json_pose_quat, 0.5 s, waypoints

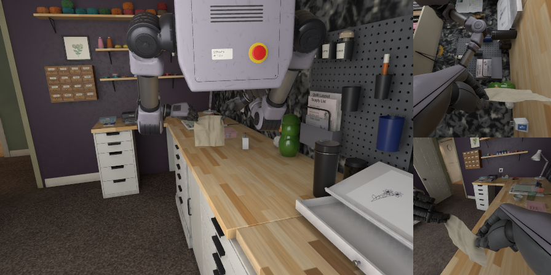R 589 -76 254, -20 61 -77, 95 31 0, 0, tips 14 40 126, 21 51 126, 5 48 126, -12 41 59, -27 39 53. L 585 72 252, 49 -71 -50, 62 69 -37, 0, tips 15 -41 125, 21 -52 126, 5 -50 126, -12 -41 59, -27 -39 54. Base. Camera -703 141 495, 96 -9 -26, -11 -99 -4
{"right": {"position": [0.589, -0.076, 0.254], "rotation": [0.278, -0.552, -0.760, -0.201], "gripper": 0.000, "thumb": [0.014, 0.040, 0.126], "index": [0.021, 0.051, 0.126], "middle": [0.005, 0.048, 0.126], "ring": [-0.012, 0.041, 0.059], "little": [-0.027, 0.039, 0.053]}, "left": {"position": [0.585, 0.072, 0.252], "rotation": [0.382, 0.224, 0.836, -0.323], "gripper": 0.000, "thumb": [0.015, -0.041, 0.125], "index": [0.021, -0.052, 0.126], "middle": [0.005, -0.050, 0.126], "ring": [-0.012, -0.041, 0.059], "little": [-0.027, -0.039, 0.054]}, "base": [0.000, 0.000, 0.000]}

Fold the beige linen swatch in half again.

{"right": {"position": [0.589, -0.076, 0.255], "rotation": [0.277, -0.552, -0.760, -0.202], "thumb": [0.016, 0.051, 0.122], "index": [0.020, 0.044, 0.123], "middle": [0.005, 0.043, 0.124], "ring": [-0.011, 0.041, 0.060]}, "left": {"thumb": [0.016, -0.050, 0.122], "index": [0.020, -0.044, 0.123], "middle": [0.005, -0.046, 0.123], "ring": [-0.011, -0.041, 0.059]}, "base": [0.029, -0.033, 0.130]}
